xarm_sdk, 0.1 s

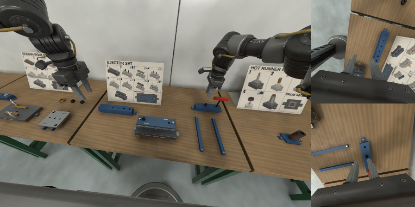R 651 -275 163, -1 0 -100, 100 -5 -1, 26. L 453 345 284, 0 0 -100, 100 -6 0, 40. Base. Camera 131 7 580, 69 6 -72, 9 -100 0
right.set_servo_cartesian([651.4, -275.2, 163.1, -179.6, -0.1, 87.2])
right.set_gripper_position(201)
left.set_servo_cartesian([452.6, 344.7, 284.3, -179.8, 0.2, 86.7])
left.set_gripper_position(309)
base.move(0.0, 0.0, 0.0)

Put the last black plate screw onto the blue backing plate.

right.set_servo_cartesian([663.9, -297.6, 136.2, -179.9, 0.1, 87.2])
left.set_servo_cartesian([452.6, 344.7, 284.3, -179.8, 0.1, 86.7])
